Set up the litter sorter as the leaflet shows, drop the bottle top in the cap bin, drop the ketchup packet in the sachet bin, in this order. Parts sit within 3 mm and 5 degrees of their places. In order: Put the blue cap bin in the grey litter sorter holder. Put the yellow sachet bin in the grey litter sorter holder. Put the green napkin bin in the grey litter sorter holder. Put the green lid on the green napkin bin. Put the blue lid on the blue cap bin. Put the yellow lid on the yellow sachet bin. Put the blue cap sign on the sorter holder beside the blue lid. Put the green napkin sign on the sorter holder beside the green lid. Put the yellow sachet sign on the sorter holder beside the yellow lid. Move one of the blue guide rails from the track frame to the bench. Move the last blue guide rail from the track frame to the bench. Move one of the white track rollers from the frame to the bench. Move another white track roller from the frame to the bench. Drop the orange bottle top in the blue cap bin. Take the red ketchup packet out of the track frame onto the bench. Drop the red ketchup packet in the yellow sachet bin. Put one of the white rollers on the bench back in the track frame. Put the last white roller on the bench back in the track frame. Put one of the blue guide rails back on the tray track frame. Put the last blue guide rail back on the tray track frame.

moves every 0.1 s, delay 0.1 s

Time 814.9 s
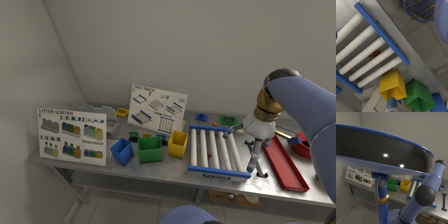C537 R566604330500600500403500478142t500418647i571541647m429541647e540540252

hold
R500497500
R500491500e500492500
R500484500e500483500
R500478500e500478500
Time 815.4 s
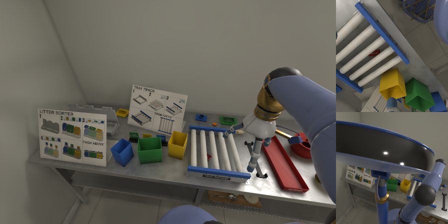C537 R566603330500600500403500478142t500418647i571541647m429541647e540540252

R500473500e500478500
R500474500e500479500
R500479500e500480500
R500481500e500480500
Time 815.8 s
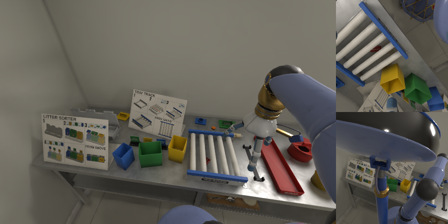C537 R566602330500600500403500478142t500418647i571541647m429541647e540540252

R500481500e500480500
R500480500e500480500
R500484500e500480500
R500491500e500484500
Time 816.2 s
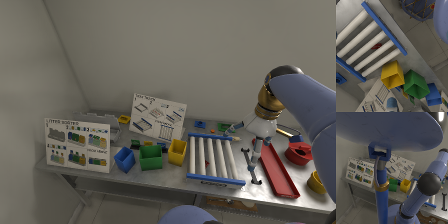C537 R566603330500600500403500477142t500418647i571541647m429541647e540540252

hold
hold
hold
hold
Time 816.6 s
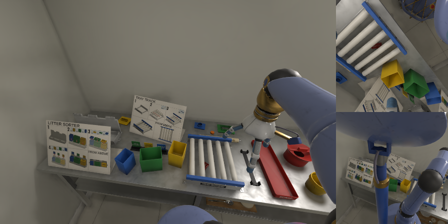C537 R566604330500600500403500478142t500418647i571541647m429541647e540540252

R498499501500501500500
R490498504500505500500
R479498507500510500500
R466503510500517500500
R457510512500521500500t500503500i498499500m502499500
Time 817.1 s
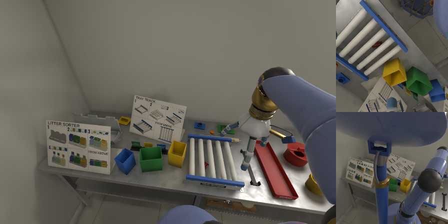C537 R560604332500600500401500489142t500418647i571541647m429541647e539539253

R452515513500523500500t500508500i493496500m507496500
R450517515500524501500t500512500i490494500m510494500
R451518516501524501500t500511500i491495500m509495500
R453519516501524501500t500508500i491495500m509495500
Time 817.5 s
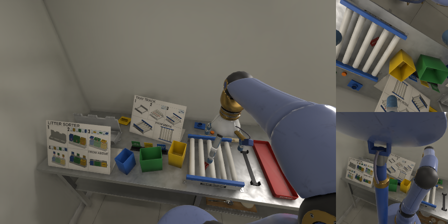C537 R539610338501600500403501524128t500428647i562536647m438536647e534538258

R452521514500524501500t500506500i491495500m509495500
R452521514500523501500t500505500i492495500m508495500
R452521515501523501500t500505500i497498500m503498500
R452520515501524501500t500502500
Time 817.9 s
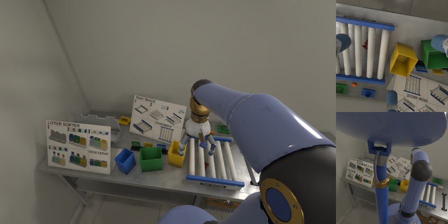C537 R518619344501600499417501556107t500436647i553530647m447530647e528537268

R452519515501523501500t500503501i491495500m509495500
R452519515501523501500t500498500i499500500m501500500
R452520515501523501500t500503499i499500499m501500499
R452520515501523501500
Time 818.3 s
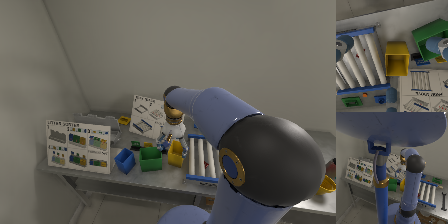C537 R497628351501600500442501582101t500438647i549528647m451528647e520538280

R453521515501523501500
R453523515501523501500t500501500i501500500m499500500
R453523514501523501500
R452523514501523501500
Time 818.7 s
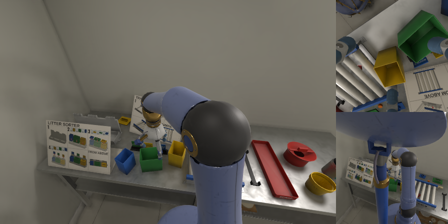C537 R477638357501600499474501597102t500441646i551529646m449529646e508543293

R452523514501523501500
R453525515501523501500
R454527515501522501500e463523519
R455528515501522501500
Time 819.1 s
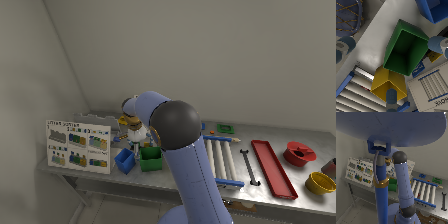C537 R456648363501600499509501600102t500441647i551529646m449529646e493552303

R455528515501521501500
R457529514501520501500
R463529512502517501500
R471527509502514501500
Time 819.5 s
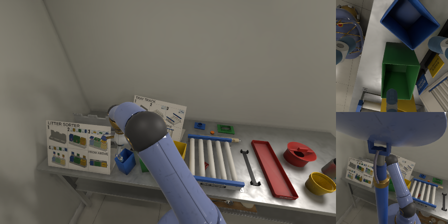C537 R438661369501600499539501592102t500441647i551529646m449529646e479566310

R482523507501509501500
R491518504501505501500
R497510502
R499504501
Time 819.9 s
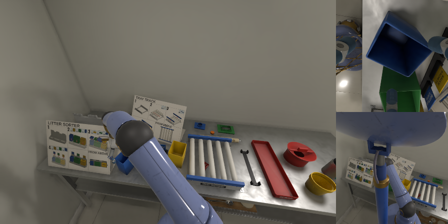C537 R431670371501600500550500587102t500441647i551529646m449529646e474572313

hold
hold
R500500500
hold
R500501500
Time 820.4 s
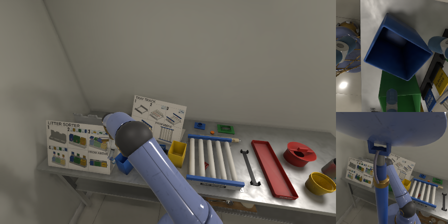C537 R431671372500600500550500587102t500441647i551529646m449529646e474573313

R500507502
R500514503500501500500
R500516502
R500514500
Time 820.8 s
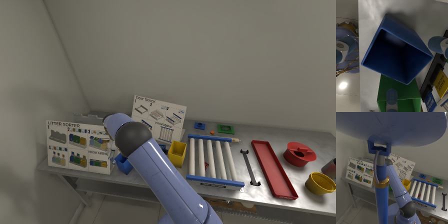C537 R430675372501600500550500586102t500441647i551529646m449529646e473575314

R500511500
R500509500t500503500i497499500m503499500
R500506500t500505500i495497500m505497500
R500504500
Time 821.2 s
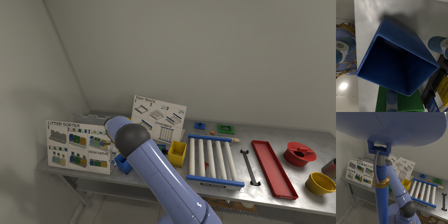C537 R430679372501600500550500586100t500442647i550529646m450529646e472577315

Rt500503500i495497500m505497500
hold
Rt500504500i495497500m505497500
Rt500509500i492495500m508495500
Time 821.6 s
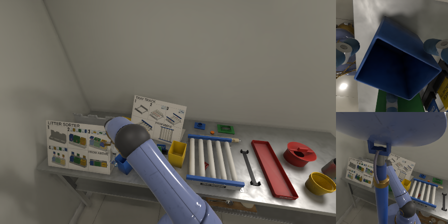C537 R430680373500600500550500586089t500446647i545526646m455526646e472577315

Rt500509500i489494500m511494500
Rt500511500i489494500m499501500
Rt500512500i501501500m498502500
Rt500503499i494498499m507497499
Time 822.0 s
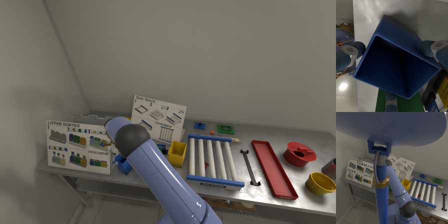C537 R430680373500600500550500586077t500455647i540522647m457524647e472577315

Rt500504499i489494498m518490497
Rt500505498i481490496m524487495
Rt500507498i481493496m521490496
Rt500508498i481495496m519493496
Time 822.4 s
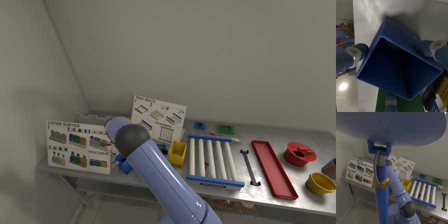C537 R430680373500600500550500586071t500459646i540520647m459521646e472577315

Ri481496496m519494496
R500497499
R500494499i481497496m518494497
R501491500t500507499
R500489501
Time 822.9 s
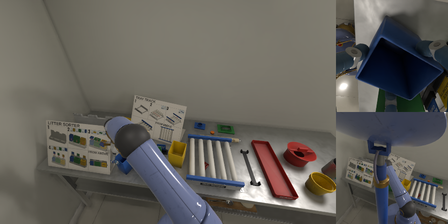C537 R430679372500600500550500586071t500459646i539521647m459521647e472576315

R500488500i481496496m520495496
R501489500t500506499
R501493500i481496496
Ri481497496m520495496
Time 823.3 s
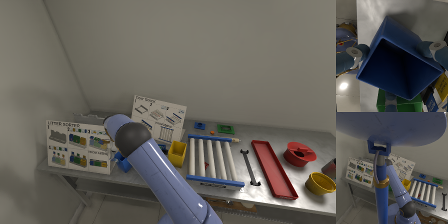C537 R431674373500600500550500586071t500460646i539521647m459522647e473574314

hold
Rt500505499
R500498500
R500489500
R500477499500499500500t500504499m521495496
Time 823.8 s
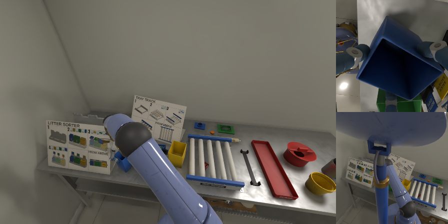C537 R430673372500600500550500586071t500460646i539522647m459522647e474574314

R500466497500498500500
R499457495500497500500m521496496
R496453490500496500500
R493453486500495500500i480497496
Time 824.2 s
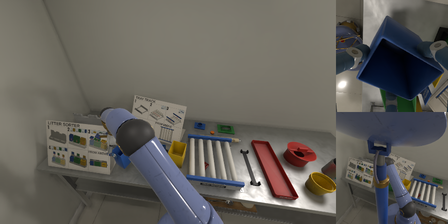C537 R430658371500600501547500588072t500460646i539522647m459523647e477566309

R491453484499494499500t500503500
R490453483499493499500
R489454482500491500500
R490454481500491500500
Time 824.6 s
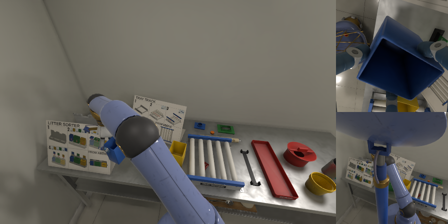C537 R426637364500600500538499592072t500460646i539522647m459523647e480560303

R490454481500491499500m521496496
R489456480499490499500
R489458480499490499500
R491460482500491500500
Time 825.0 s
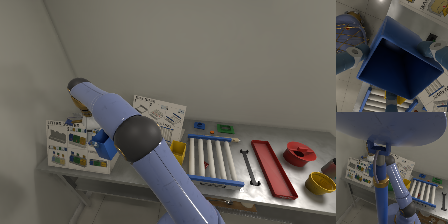C537 R421617355501600501524499597072t500460646i539522647m459523647e481558300

R493466485500493500500
R495473488499495499500t500502499
R497485494499497499500
R499496498500499500500
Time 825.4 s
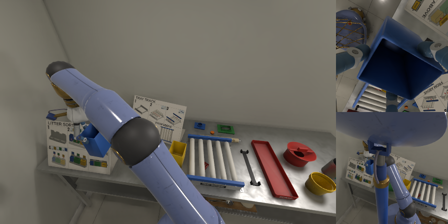C537 R418604349501600501515499599072t500460646i539522647m459523647e479558299

hold
hold
hold
B501503499
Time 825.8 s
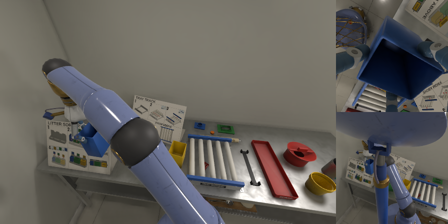C537 R418604349501600501514499599072t500460646i539522647m459523647e480558299

B503508497
B505514494
B507520492
B509526490
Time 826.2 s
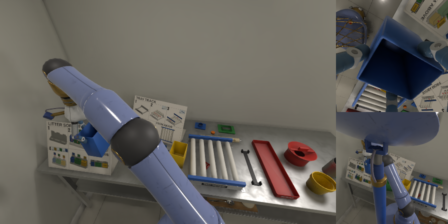C537 R418604349501600501514499599072t500460646i539522647m459523647e478558299

B511531488
B512536485
B514541483
B516545482
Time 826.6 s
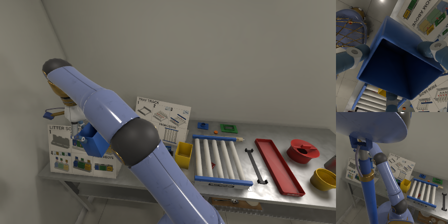C537 R418604349501600501514499599072t500460646i539522647m459523647e477558299

B517548481
B519552479
B520555478
B520558477
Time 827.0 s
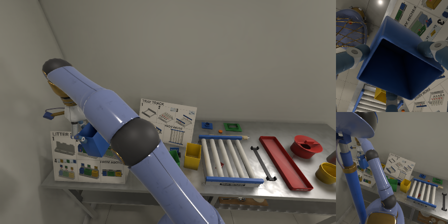C537 R418604349501600501514499599072t500460646i539522647m459523647e476558299

B521559476
B522560476
B522561476
B522561476
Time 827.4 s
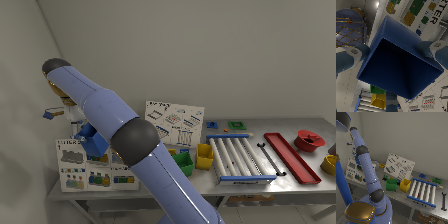C537 R418604349501600501514499599072t500460646i539522647m459523647e476558299

B522560476
B521559476
B520557477
B520555478
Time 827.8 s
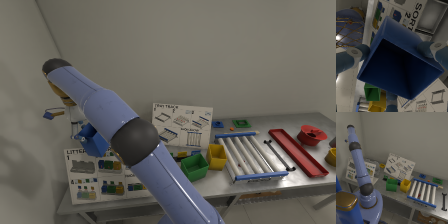C537 R418604349501600501514499599072t500460646i539522647m459523647e477558299

B519552479
B517549480
B515545482
B514540484
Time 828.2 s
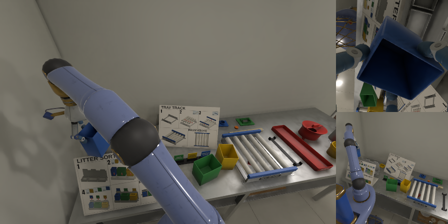C537 R418604349501600501514499599072t500460646i539522647m459523647e477558299

B513535486
B511531488
B509526490
B507520492
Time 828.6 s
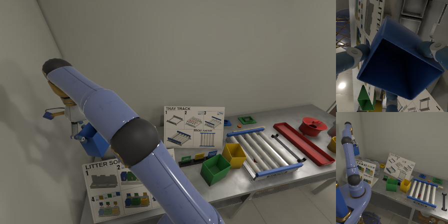C537 R418604349501600501514499599072t500460646i539522647m459523647e480558299

B505514494
B502508497
hold
hold
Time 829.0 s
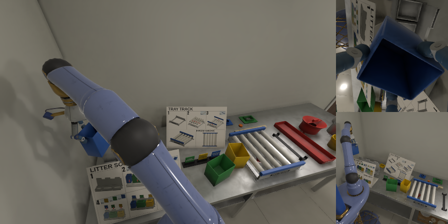C537 R418604349501600501514499599072t500460646i539522647m459523647e480558298

hold
hold
hold
hold
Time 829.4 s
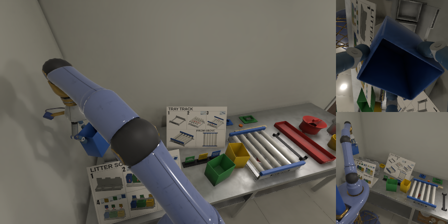C537 R418604349501600501514499599072t500460646i539522647m459523647e479558299

hold
R495508506500495500500
R489519512500490500500
R483529518500486500500
R481535519501483500500
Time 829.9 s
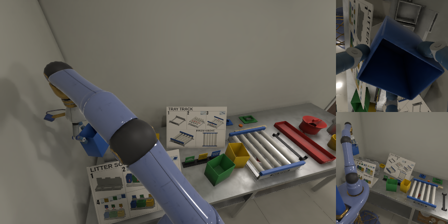C537 R415609353501600501504499600072t500460646i539522647m459523647e475564303

R484541517501484500500
R488543513500488500500
R492541509500492500500
R495538506501495501500
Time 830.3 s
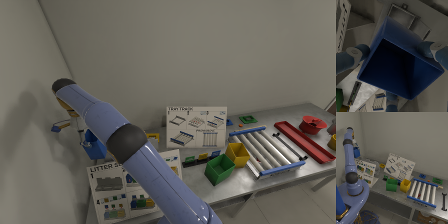C537 R409627359502600501483499599072t500460646i539522647m459523647e470572308

R497535503501496501500
R497534502
R497533502500498500500
R498532502500498500500
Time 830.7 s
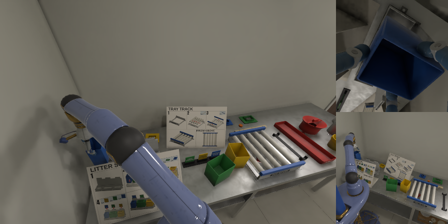C537 R407644361501600501478499598072t500460646i539522647m459523647e469575309

R499531502
R500532502
R500531501501499500500
R501528500
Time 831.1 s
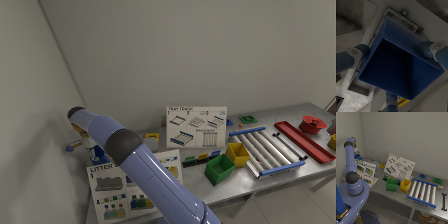C537 R407658362502600501477499597072t500460646i539522647m459523647e467579311

R500520500
R500513501500500501500
R500508500t500502500
R501504499
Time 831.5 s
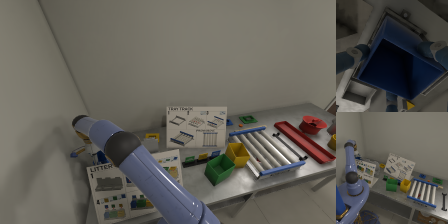C537 R407666362501600502476499597072t500460646i539522647m459523647e466581311

hold
R500499500
hold
hold
R500500500
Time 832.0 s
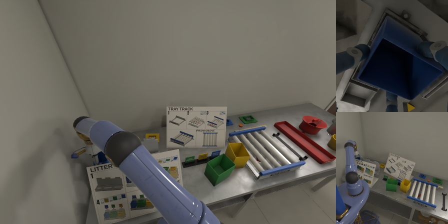C537 R406667362501600502476498597072t500460646i539522647m459523647e466581311

R501502501500500499500
R501504501
R500504501500500499500
R500504501
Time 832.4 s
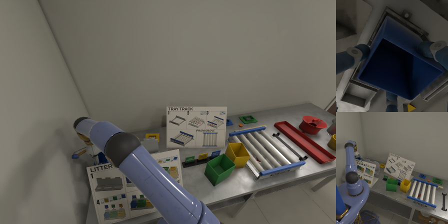C537 R407669362502600502476499597072t500460646i539522647m459523647e465583312

R500504501
R501505501
R501505500
R500504500
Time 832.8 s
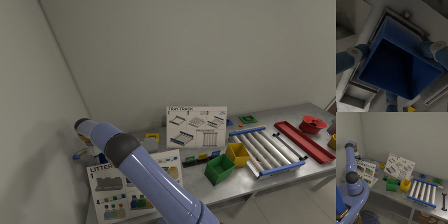C537 R407671363502600502476499597072t500460646i539522647m459523647e465584312

R500504500i480497496
R500504500
R501505500
R500505500
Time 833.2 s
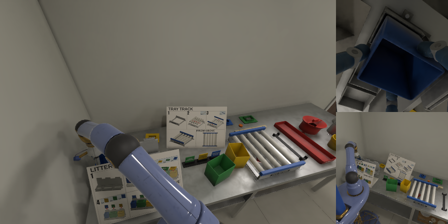C537 R407673363503600502476499597072t500460646i539522647m459523647e465585313

R500504500
R500504500
R500504500
R500505500
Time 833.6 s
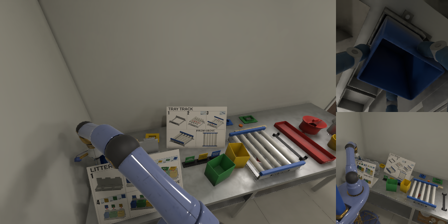C537 R407676363502600502476499597072t500460646i539522647m459523647e464586313

R500505499
R501504499
R501504500
R501505500
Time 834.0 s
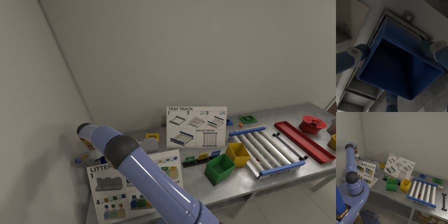C537 R407678363503600502476499597072t500460646i539522647m459523647e464587313

R500505500
R500504500
R500504500
hold
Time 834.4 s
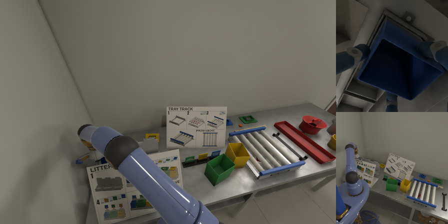C537 R407679363502600502476499597072t500460646i539522646m459523647e463587313

R500499500
hold
hold
hold
hold
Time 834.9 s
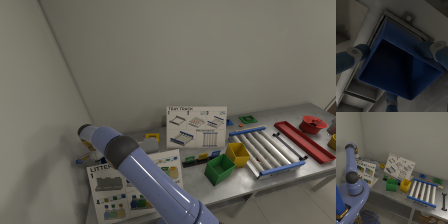C537 R407679363502600502476499597072t500460646i539522646m459523647e463587313

hold
R500500499t500501500i489498499m512497499
Rt500501500i499500500m501500500
Rt500499500i501500500m499500500
Rt500498500i501501500m499501500
Rt500497500i501501500m499501500
Rt500497500i502502500m499502500
Rt500490500i506504500m494504500
Rt500490500m493505499
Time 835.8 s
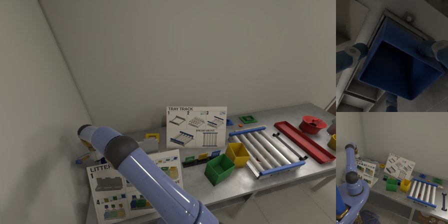C537 R407679363502600502476499597081t500455646i543524647m455525647e463587313

Ri503502500m496503500
Rm500501500
R500498500m503498500
R500496500m503498500
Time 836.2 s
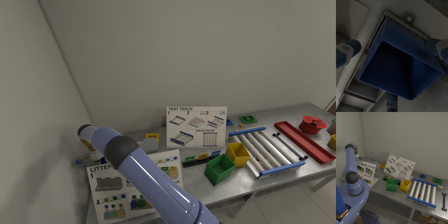C537 R407679363503600502476499597091t500448646i546526647m452528647e463587313

R502491502
R505483504
R514477507
R527475513499501500500
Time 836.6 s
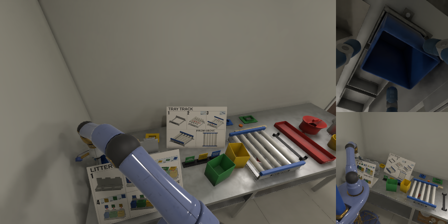C537 R410673364502600502476499597090t500447646i546526647m454527647e466583313

R539477518499502500500t500495501i504503500m496502500
R547482520t500489501i509506500m492505500
R549486520500501499500t500485500i513508500m487508500
R550489519500502499500t500487500i511507500m489507500
